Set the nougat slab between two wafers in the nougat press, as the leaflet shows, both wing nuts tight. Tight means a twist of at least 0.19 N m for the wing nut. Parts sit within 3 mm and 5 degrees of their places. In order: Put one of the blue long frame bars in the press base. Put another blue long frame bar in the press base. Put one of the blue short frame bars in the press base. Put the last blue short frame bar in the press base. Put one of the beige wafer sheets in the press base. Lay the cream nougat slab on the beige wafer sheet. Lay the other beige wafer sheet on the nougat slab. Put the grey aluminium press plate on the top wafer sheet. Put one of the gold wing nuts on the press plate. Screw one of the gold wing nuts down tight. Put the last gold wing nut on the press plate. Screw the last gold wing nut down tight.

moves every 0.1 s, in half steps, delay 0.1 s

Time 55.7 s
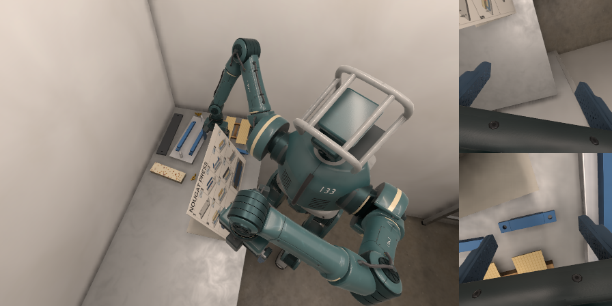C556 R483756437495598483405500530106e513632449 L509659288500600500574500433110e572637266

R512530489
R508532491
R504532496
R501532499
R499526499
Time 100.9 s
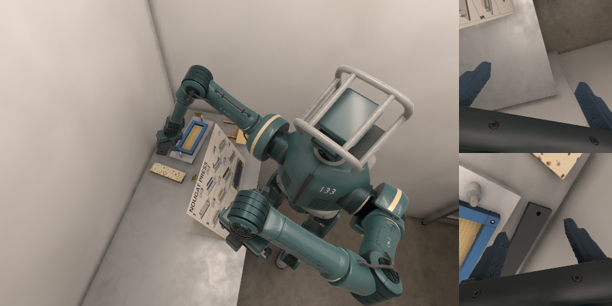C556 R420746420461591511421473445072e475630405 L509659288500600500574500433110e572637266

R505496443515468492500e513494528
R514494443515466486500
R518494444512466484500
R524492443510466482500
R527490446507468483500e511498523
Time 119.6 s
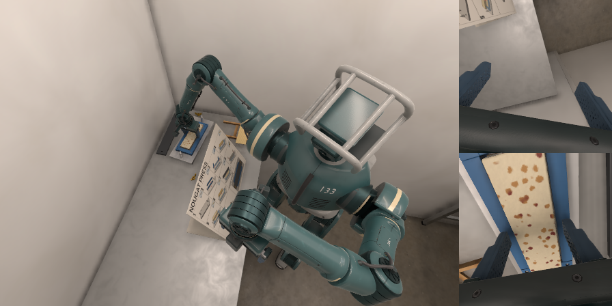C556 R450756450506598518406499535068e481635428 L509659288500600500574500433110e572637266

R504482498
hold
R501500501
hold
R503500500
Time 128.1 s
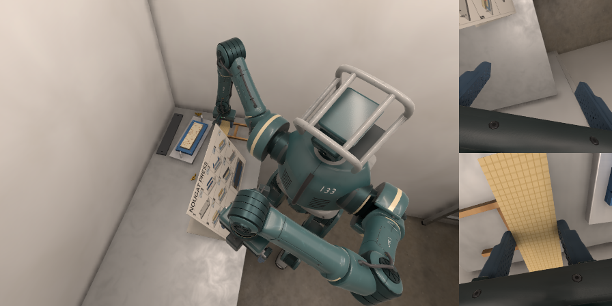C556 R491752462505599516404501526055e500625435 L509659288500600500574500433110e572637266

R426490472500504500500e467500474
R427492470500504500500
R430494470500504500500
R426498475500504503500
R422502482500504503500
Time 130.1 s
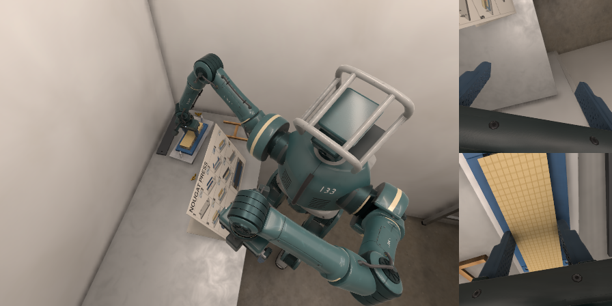C556 R450756450506598516406500534055e481637430 L509659288500600500574500433110e572637266

R500508500
R499506501
R500504500
R500504500
R500504500
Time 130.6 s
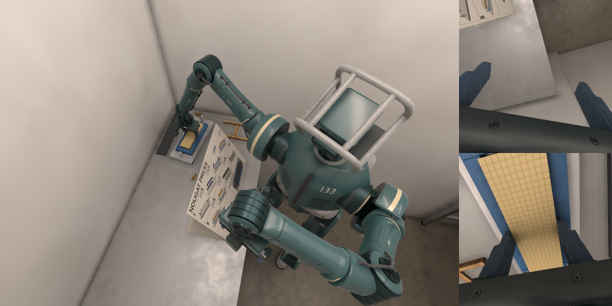C556 R450757450506598516406500534055e480638430 L509659288500600500574500433110e572637266

R499504501
R500504500
R499504499
R500500500
hold
R500500500
hold
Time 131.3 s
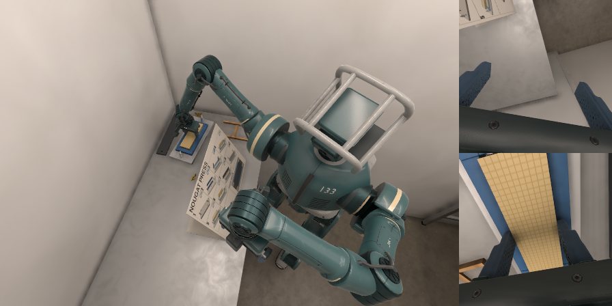C556 R449758450506598516406500534055e480638430 L509659288500600500574500433110e572637266

hold
hold
R500500500500500500504
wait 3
R500500500500500500505
hold
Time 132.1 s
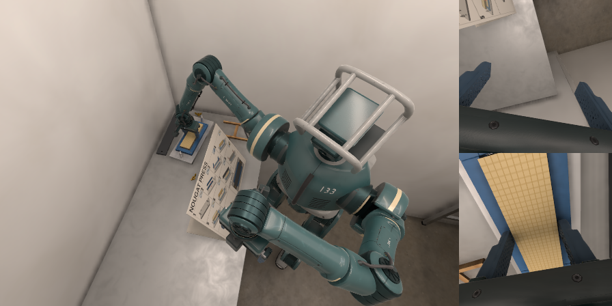C556 R449758450506598516406500534063e480638430 L509659288500600500574500433110e572637266

R500500500500500500504
hold
R500498500500500500506
R500494500
R501488501500500500506
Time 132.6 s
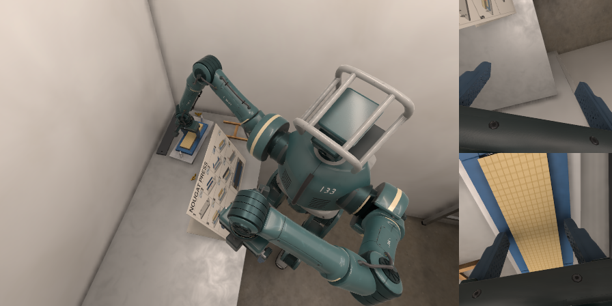C556 R449758450506598516406500534074e480638430 L509659288500600500574500433110e572637266

R501484501
R501478501500500500506
R500476500
R500476500
hold
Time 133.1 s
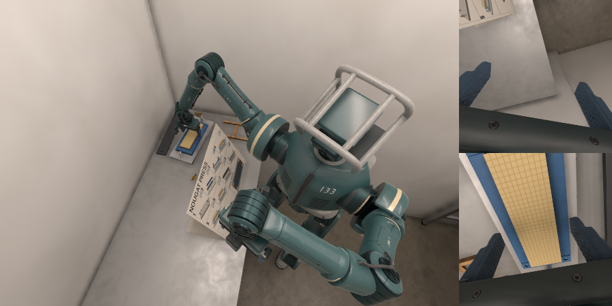C556 R450753450506598516406500534086e483634429 L509659288500600500574500433110e572637266

R501494501
R500500500
hold
hold
hold
R486498504500498500505
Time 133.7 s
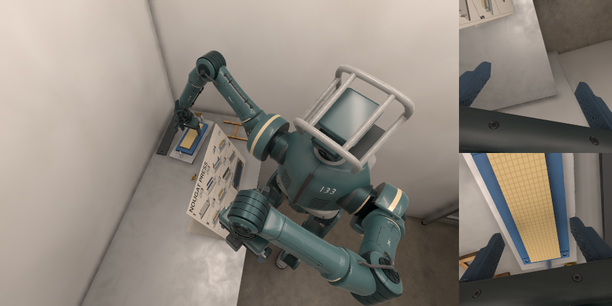C556 R450751450506598516406500534086e484633429 L509659288500600500574500433110e572637266

R471498506500496500500
R455496508500494500500
R447496512500492500497
R436496512499490501500
R431500514500490503500
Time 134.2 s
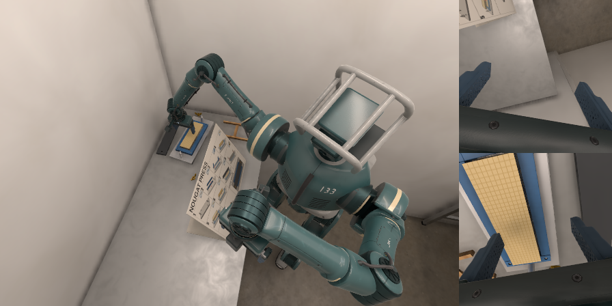C556 R438750453505599516404500529088e481639432 L509659288500600500574500433110e572637266

R436504515500490503500
R447508514501490501500
R462508512500492503500
R475506507
hold
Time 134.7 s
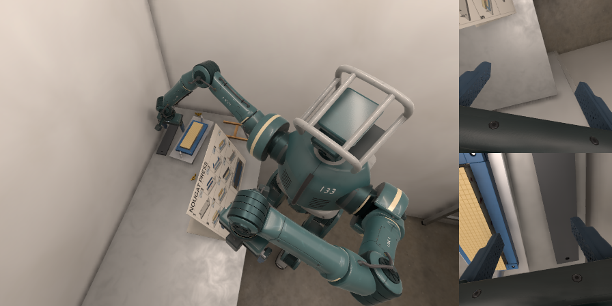C556 R425752456502599517402499522088e478647435 L509659288500600500574500433110e572637266

hold
R500500500
hold
R499502501
R496504504501498501500
R493508507
R489514509
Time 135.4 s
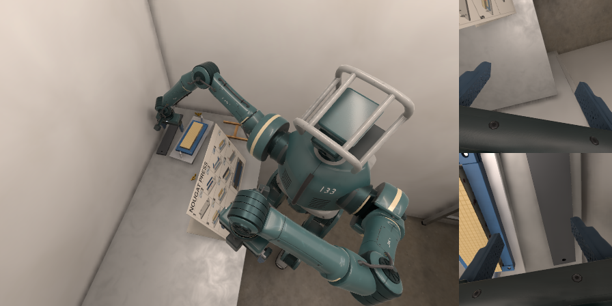C556 R425753456502598517402498521088e477648435 L509659288500600500574500433110e572637266

R488520513
R490526515501500501500
R491530513
R492528512
R495524512
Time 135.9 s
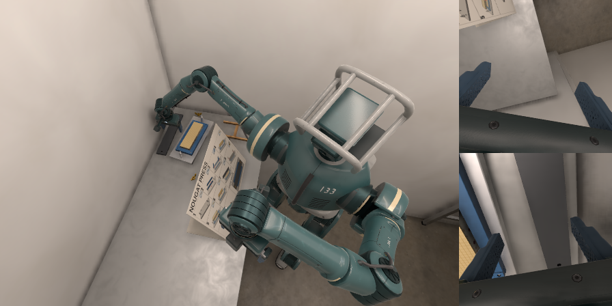C556 R422759459501598518402497521088e475655437 L509659288500600500574500433110e572637266

R496516507
R497510503
R499506499
hold
hold
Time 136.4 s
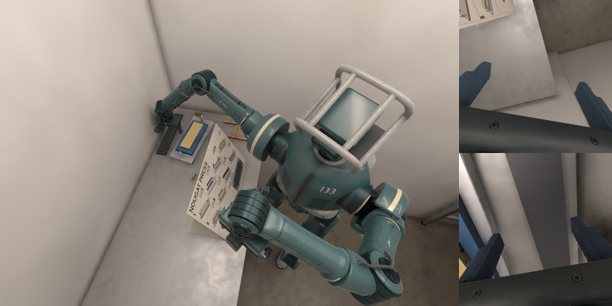C556 R421762460501598518402497521088e475658437 L509659288500600500574500433110e572637266

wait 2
R499502501
R497504500
R497508500
R496510502500498500500
R496510502
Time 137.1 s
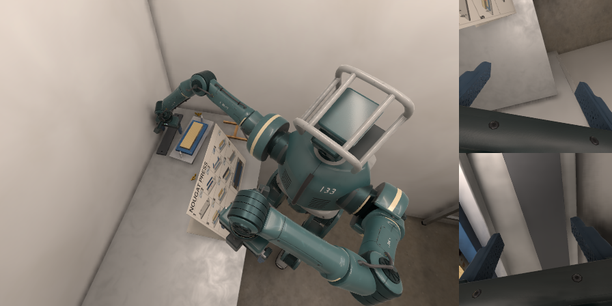C556 R420763461501598518402497521088e474659437 L509659288500600500574500433110e572637266

R497510500
R499510499
R499510499
R497510500
R499510501
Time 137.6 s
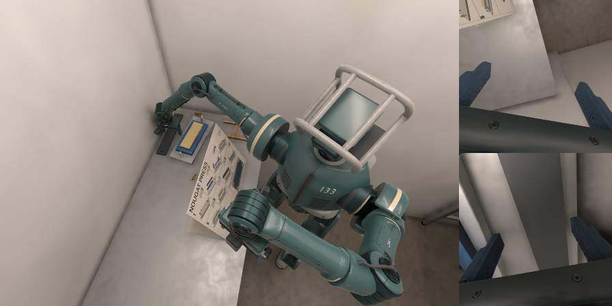C556 R420766461501598518402497520088e474662438 L509659288500600500574500433110e572637266

R500510500
R500508500
R501508499
R501506499
R501506499
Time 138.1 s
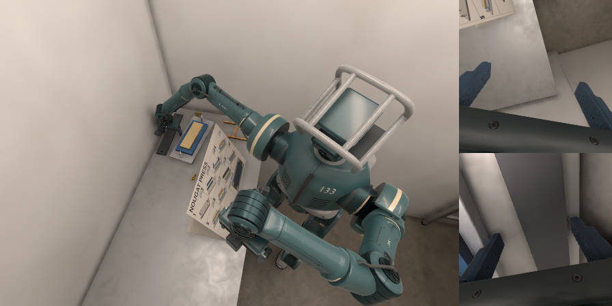C556 R420768460501598518402497520088e473664438 L509659288500600500574500433110e572637266

hold
hold
hold
R500500500499502499497
R500502500498502496491
hold
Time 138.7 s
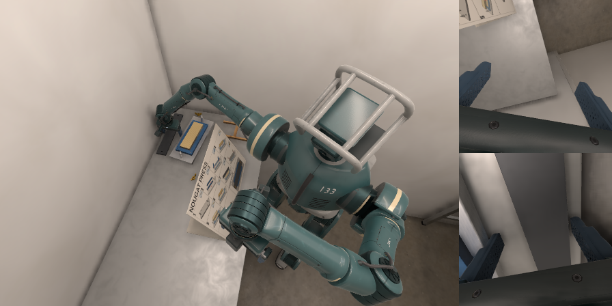C556 R420769460501598517402498521081e473665438 L509659288500600500574500433110e572637266

R504502501500500497494
hold
R503500500499500499494
hold
R501502501
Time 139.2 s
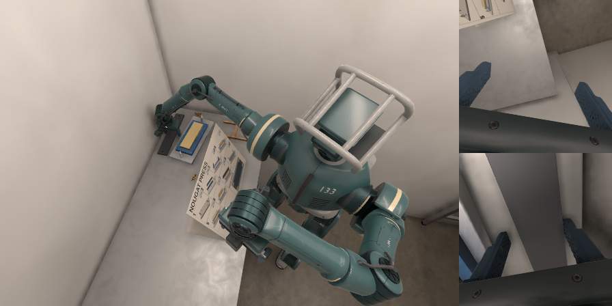C556 R420769460503599517402500521067e473665438 L509659288500600500574500433110e572637266

hold
R503500503501500499494
R501500501
hold
hold
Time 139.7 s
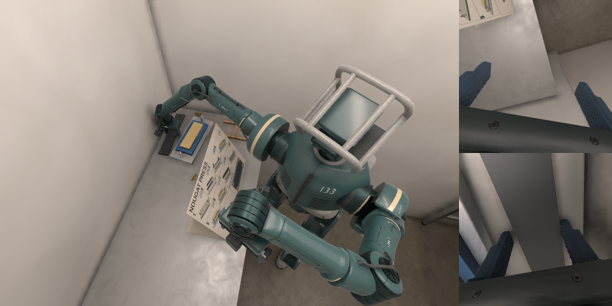C556 R421769461504598517402500521061e473665438 L509659288500600500574500433110e572637266

R500500500500500500495
hold
hold
R500500500500500500460
R500500500500500500460
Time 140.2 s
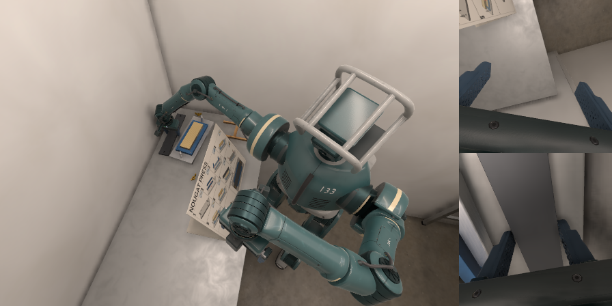C556 R421769461504598517402500521054e473665438 L509659288500600500574500433110e572637266

R501500499500500500490
R500500500500500500490
R500500500500500500490
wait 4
R500498500
R500496500
R499492499
R500488497
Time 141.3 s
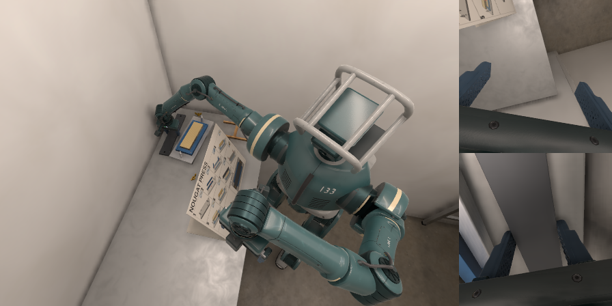C556 R421769461504598517402500521054e473665438 L509659288500600500574500433110e572637266

R500484500
R501484501
R501484501
R501482499
R501482499
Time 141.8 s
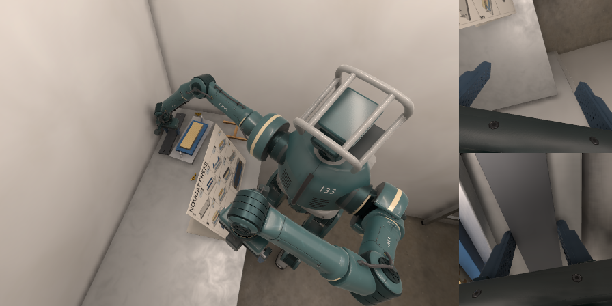C556 R421766461504598517402500521054e474662438 L509659288500600500574500433110e572637266

R500486500
R500490500
hold
hold
R500496500
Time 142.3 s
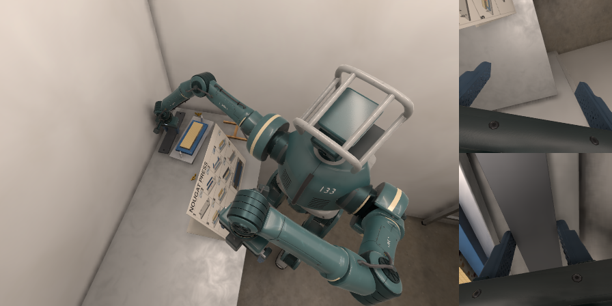C556 R421764461504598517402500521054e474661438 L509659288500600500574500433110e572637266

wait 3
R501488501
R504476501500502500500
R507464498
R510460495500502500500
R515454492500504500500
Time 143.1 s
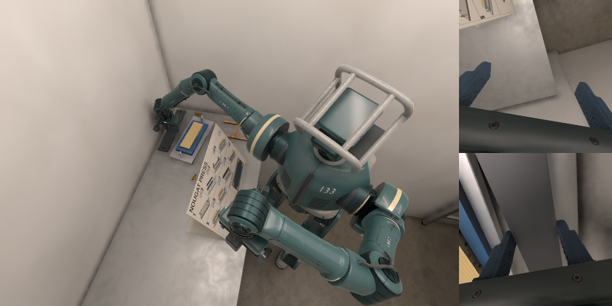C556 R422758460504598517402500522054e476655437 L509659288500600500574500433110e572637266

R525454490500506500500
R533460484500506500500
R540468482501506499500
R544478480501506499500
R548486479500506500500
